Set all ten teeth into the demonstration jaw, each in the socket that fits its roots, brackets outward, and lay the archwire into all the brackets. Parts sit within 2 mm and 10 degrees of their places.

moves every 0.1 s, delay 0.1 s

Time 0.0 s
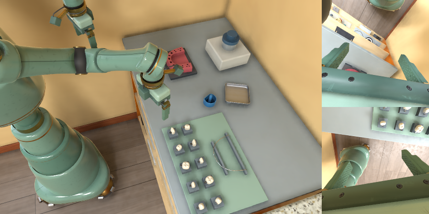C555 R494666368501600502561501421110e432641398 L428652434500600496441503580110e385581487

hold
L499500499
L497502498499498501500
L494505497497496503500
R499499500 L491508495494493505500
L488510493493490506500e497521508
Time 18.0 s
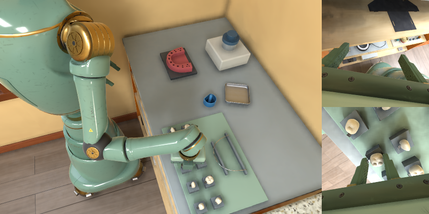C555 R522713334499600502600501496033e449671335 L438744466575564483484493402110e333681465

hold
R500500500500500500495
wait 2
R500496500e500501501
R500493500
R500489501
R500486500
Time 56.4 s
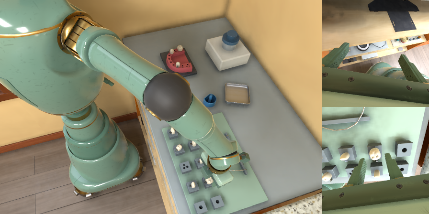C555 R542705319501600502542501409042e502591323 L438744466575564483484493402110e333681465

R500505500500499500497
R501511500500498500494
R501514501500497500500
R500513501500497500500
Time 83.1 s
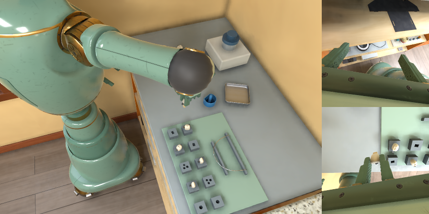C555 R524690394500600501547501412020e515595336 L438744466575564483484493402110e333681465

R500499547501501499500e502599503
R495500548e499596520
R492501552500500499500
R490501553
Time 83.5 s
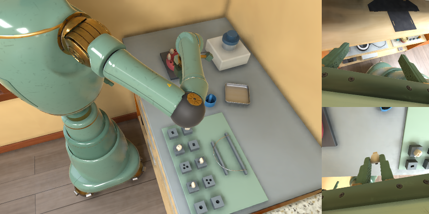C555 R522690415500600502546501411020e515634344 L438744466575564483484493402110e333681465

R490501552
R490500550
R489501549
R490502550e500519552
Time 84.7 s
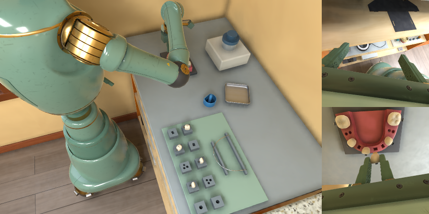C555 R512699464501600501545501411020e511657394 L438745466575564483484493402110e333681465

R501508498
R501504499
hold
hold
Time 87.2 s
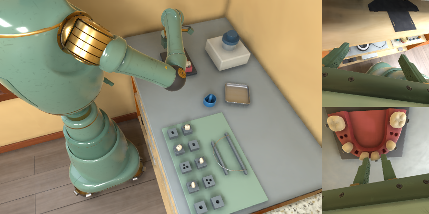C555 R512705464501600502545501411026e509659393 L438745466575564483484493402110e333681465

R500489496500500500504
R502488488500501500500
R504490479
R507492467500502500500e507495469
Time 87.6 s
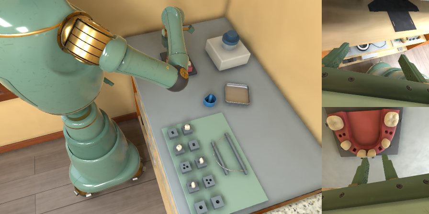C555 R513700459501600502545501410030e512657389 L438745466575564483484493402110e333681465

R508494459500502500500
R508497453500502501500
R509498450499503501500
R509499449499503500500e500484450
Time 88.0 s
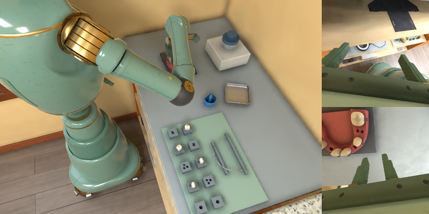C555 R517698440501600502541501409030e515652369 L438744466575564483484493402110e333681465

R509498450499503500500
R509498451500503500500
R509498452500503501504
R510498450499502501500
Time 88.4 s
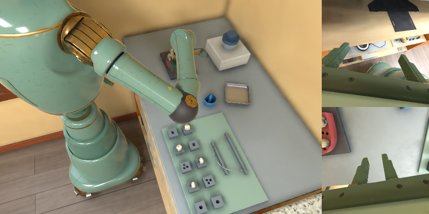C555 R521698418502600502537502407032e514641347 L438744466575564483484493402110e333681465

R510498450499503500500e497446460
R509498451500503500497
R507499454
R508499455500501500500e508407509
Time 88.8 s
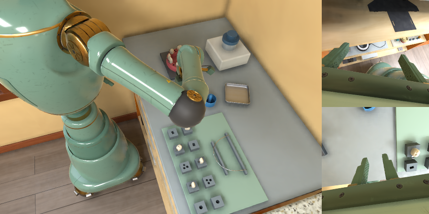C555 R525697397502600502534501406031e515608336 L438744466575564483484493402110e333681465

R509499454500503500500 Le500501501
R509500449500504500500
R507502447500503501500
R507501449500503500500
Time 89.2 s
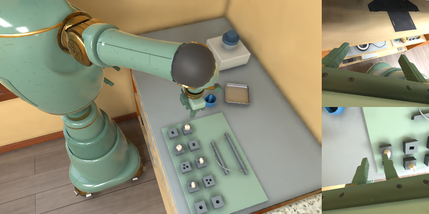C555 R529698376502600502531501405031e513584340 L438744466575564483484493402110e333681465

R507502450500503500500
R508501451499503500500
R508501452
R508502454500502500500
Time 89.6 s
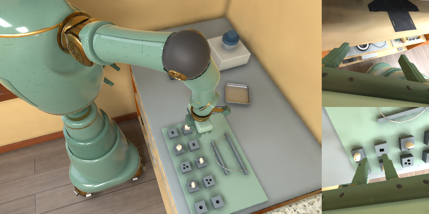C555 R533698354502600501527501404031e509578338 L438745466575564483484493402110e333681465

R509503457500502500500
R507507464500502500500
R504510472
R503512483
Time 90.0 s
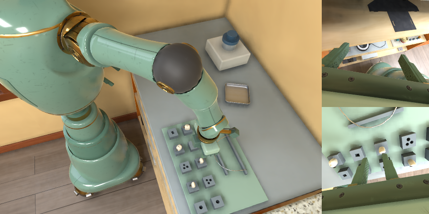C555 R536701338502600502524502403031e506582331 L438744466575564483484493402110e333681465

R501513494499500500500
R500509499
hold
hold
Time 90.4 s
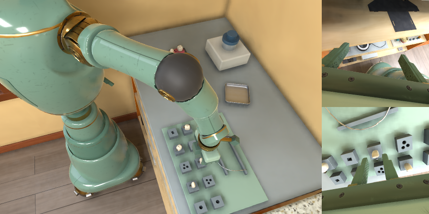C555 R537705337502600502524501403031e507585331 L438745466575564483484493402110e333681465

hold
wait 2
R501499501
hold
hold
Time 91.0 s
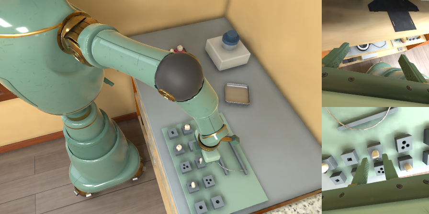C555 R537705337502600501524501403031e507585331 L438744466575564483484493402110e333681465

R500504499500499500503
R500509499500498500495
R499511499500497500500
R499510499500497500492
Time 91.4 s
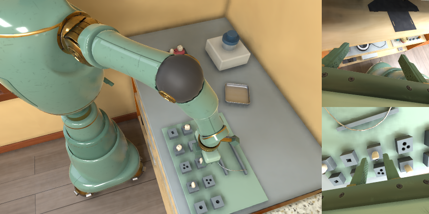C555 R537708337501600502526501403025e508588331 L438744466575564483484493402110e333681465

R500507500
R500505500500499500500
hold
hold
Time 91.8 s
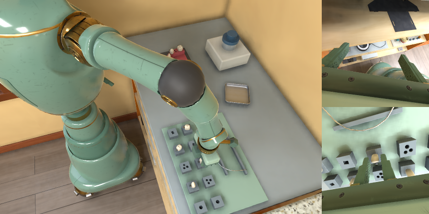C555 R537711336501600502528501404024e509590331 L438744466575564483484493402110e333681465

R500500500500500500476
hold
hold
hold
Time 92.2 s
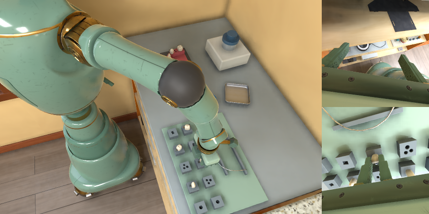C555 R537711336501600502528501404016e509590331 L438745466575564483484493402110e333681465

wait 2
R500496500
R500491500
R500486500
R500483500
R500484500
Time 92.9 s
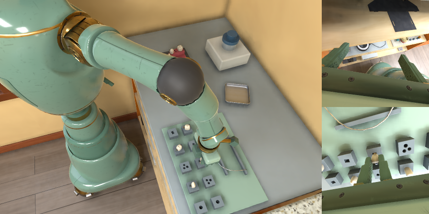C555 R537706336501600501528501404015e507586330 L438744466575564483484493402110e333681465

R500487500
R500492500
hold
hold
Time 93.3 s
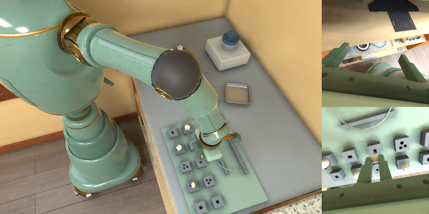C555 R537702336501600501528501404015e506583330 L438744466575564483484493402110e333681465

hold
hold
Re496503495
Re494504492
R500499500
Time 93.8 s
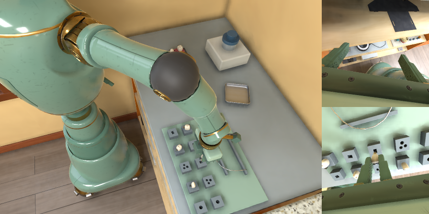C555 R537702337501600502528501404015e504584328 L438745466575564483484493402110e333681465

R499494500e495497496
R499488503
R498483507500499500500
R497481513500498500500
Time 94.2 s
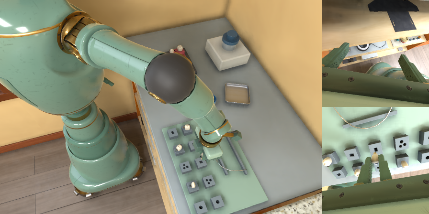C555 R536697338501600502529501404015e502581328 L438744466575564483484493402110e333681465

R496483522500497500500
R495487530500496500500
R495491538500495500500
R494494545500494500500
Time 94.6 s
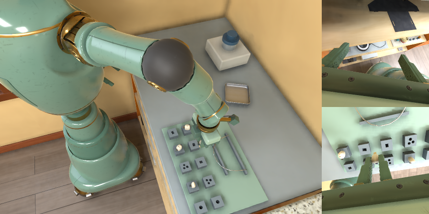C555 R535691350502600501534501406016e503575331 L438744466575564483484493402110e333681465

R492497549500493501500
R491498550501493500500
R491498551501493500500e512517504
R491498551501493500500
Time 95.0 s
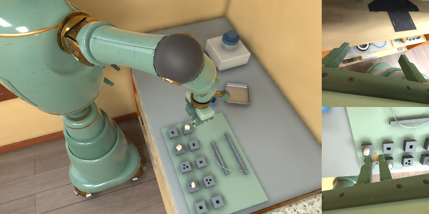C555 R531690372501600501544501410016e508579335 L438745466575564483484493402110e333681465

R492498550500493500500
R492499551500493500500
R494500551501493500500
R494501551501494500500
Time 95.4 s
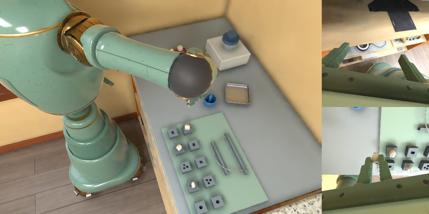C555 R527690394501600502554501416015e515597336 L438745466575564483484493402110e333681465

R494501550500494500500e502603508
R494501550500494499500
R492501553500493499500
R491502553500492499500
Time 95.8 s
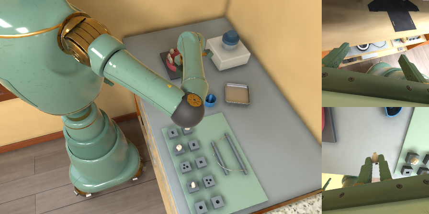C555 R524690416500600502561501421015e515636346 L438744466575564483484493402110e333681465

R491501553500492499500
R490500552500492500500
R491500551500493500500
R492501550501493500500e499518551
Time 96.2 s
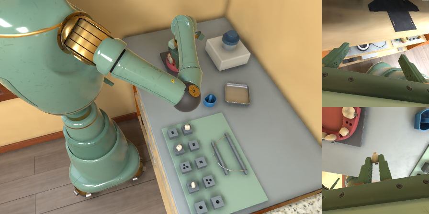C555 R520691439500600501569501428015e518648369 L438745466575564483484493402110e333681465

R492503546501494500500
R492506538501495499500
R494511529501495499500
R496514521500496500500
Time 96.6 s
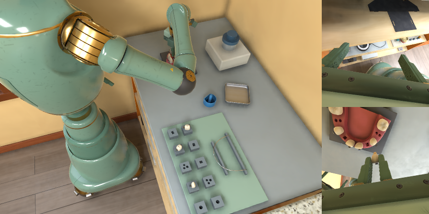C555 R517694457501600502575501434015e515653386 L438745466575564483484493402110e333681465

R498516511
R499517504
R499513500e491510498
R500507499
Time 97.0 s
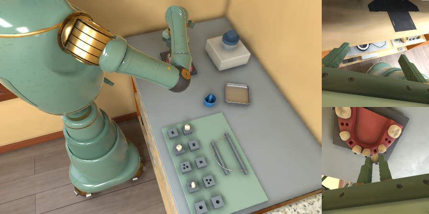C555 R516700460500600502576501435015e511657390 L438744466575564483484493402110e333681465

R500503499
hold
hold
R500500499
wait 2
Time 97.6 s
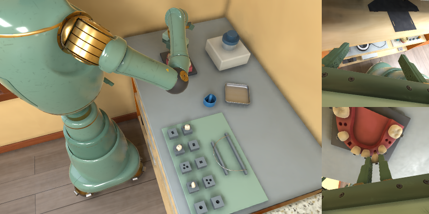C555 R516701460500600502576501435015e511658389 L438744466575564483484493402110e333681465

R499500499
hold
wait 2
R500501500
R500503501
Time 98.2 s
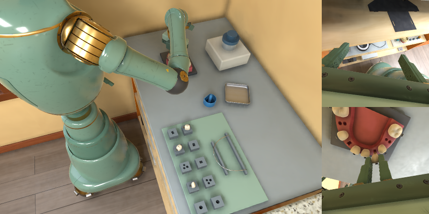C555 R516701460500600502576501435015e511658389 L438744466575564483484493402110e333681465

R500505501
R500505500
R500505500
R500504500
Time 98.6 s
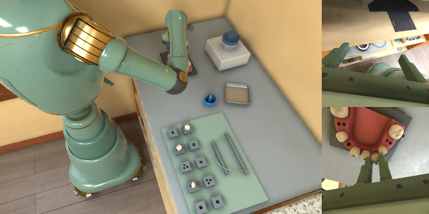C555 R516703460500600502576501435015e510659389 L438745466575564483484493402110e333681465

R500503500
R500503500
hold
R500500499
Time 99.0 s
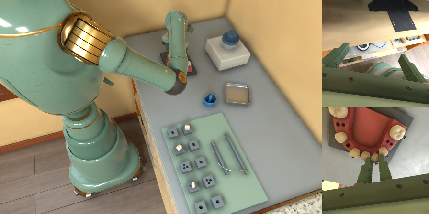C555 R516705460500600502576501435015e509660389 L438745466575564483484493402110e333681465

hold
hold
R500500499500500500515
R500500499500500500506
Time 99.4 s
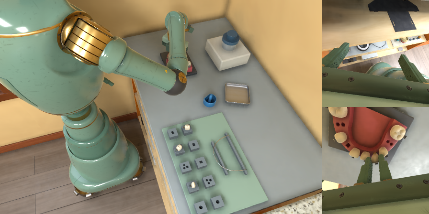C555 R516705460500600502576501435019e509660389 L438745466575564483484493402110e333681465

hold
R500500500
hold
hold
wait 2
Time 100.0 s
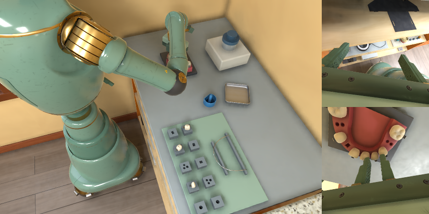C555 R516705460500600502576501435021e509660389 L438745466575564483484493402110e333681465

hold
hold
R500499501
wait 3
R500494499
R500489497500500500504
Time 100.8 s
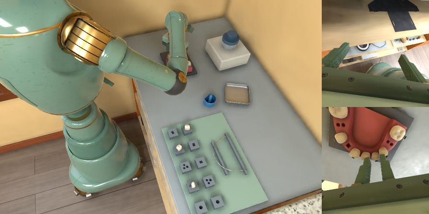C555 R516704460500600502576501435021e510659389 L438745466575564483484493402110e333681465

R502487488500502500500
R504488478500503500500
R505491467500504500500
R505494458500505500500
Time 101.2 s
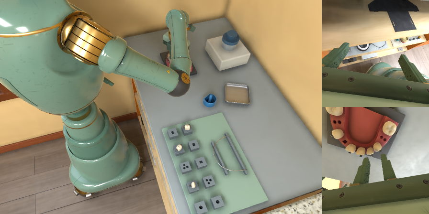C555 R517699453501600502574501433025e513656380 L438745466575564483484493402110e333681465

R507495452500505500500e502489452
R508496448500506500504
R508498446499506501500
R509499447499506501500
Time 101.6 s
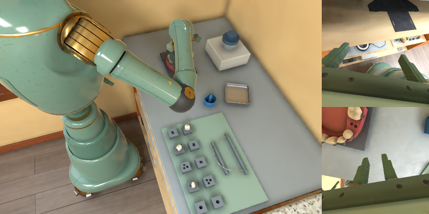C555 R521697432501600503568501427029e514648358 L438744466575564483484493402110e333681465

R509500448500506500500
R508499449500506500500e495459454
R507498453499506501500
R506498457499506501500
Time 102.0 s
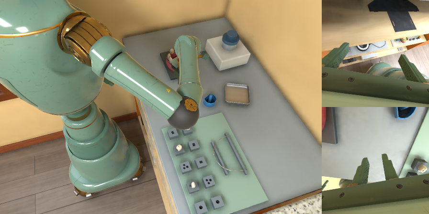C555 R525697410501600502561501421029e513630338 L438745466575564483484493402110e333681465

R504499461500504500505
R502500463500503500500e513404512
R502499464500504500496 Le500500499
R504499458500506500500
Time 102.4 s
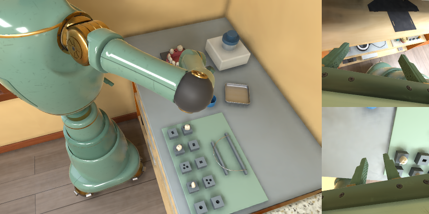C555 R526697393501600502556501417033e517594340 L438744466575564483484493402110e333681465

R503500451500506501500
R502500448500506500500
R500502448500507500500
R499501448500507500500
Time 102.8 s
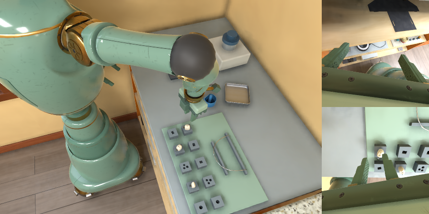C555 R528697371501600502549501413031e512579341 L438744466575564483484493402110e333681465

R498501447500506500500
R497501447499506500500
R498501447499506500500
R499500447500506500500
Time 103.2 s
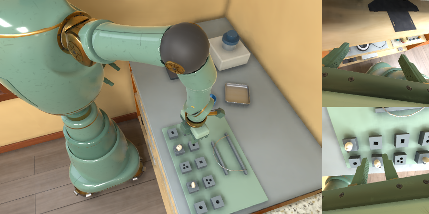C555 R527698348502600502540501408031e507575337 L438745466575564483484493402110e333681465

R499501448500506500500
R498502450499505501500
R498503453499505501500
R499506461500504500500
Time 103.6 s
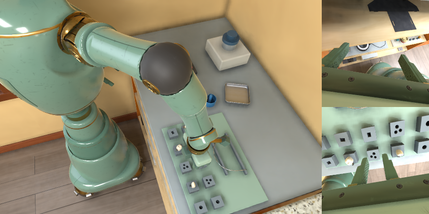C555 R527699326501600502532501405031e497579325 L438744466575564483484493402110e333681465

R499510469500503500500
R499512480499502500500
R500512491
R501508498
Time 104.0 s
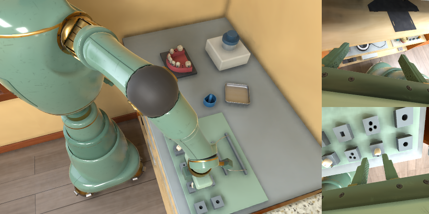C555 R527703314501600502527501404031e496585321 L438744466575564483484493402110e333681465

hold
R499500500
hold
R500500500500500500503
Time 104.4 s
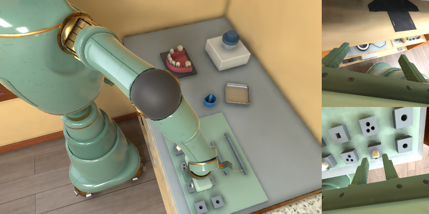C555 R527705314501600501527501404031e496585321 L438744466575564483484493402110e333681465

R500502500500502500500
R500507499500505500492
R500510499500507500500
R500511499500508500492
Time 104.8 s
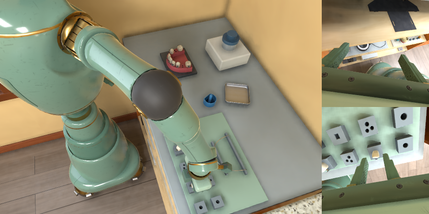C555 R527707314501600501523501403025e498588321 L438744466575564483484493402110e333681465

R500508499500507500500
R499506500500505500500
R499504500
hold
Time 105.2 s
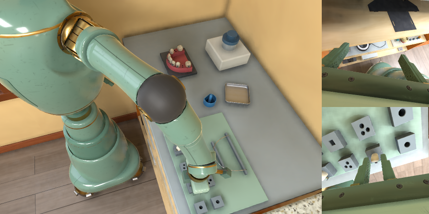C555 R527710314501600501514501401024e499590321 L438744466575564483484493402110e333681465

hold
R500500500500500500476
hold
hold
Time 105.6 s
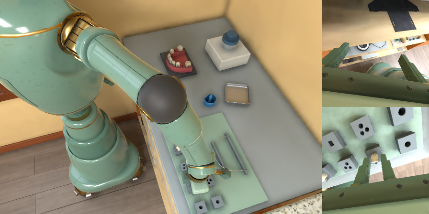C555 R527711314501600501514501401015e499590321 L438744466575564483484493402110e333681465

R500499500
hold
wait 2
R500496500
R500492499
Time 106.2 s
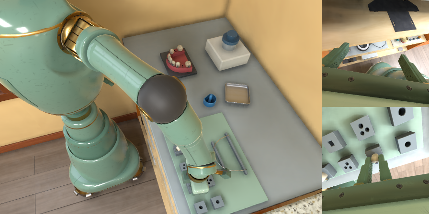C555 R527710314501600501514501401016e499590321 L438744466575564483484493402110e333681465

R500487499
R500484499
R500484499
R500486500
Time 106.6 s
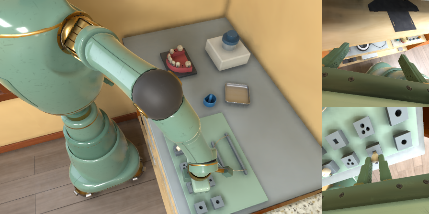C555 R527704313502600501514501401016e496585321 L438744466575564483484493402110e333681465

R501491501
hold
hold
hold
hold
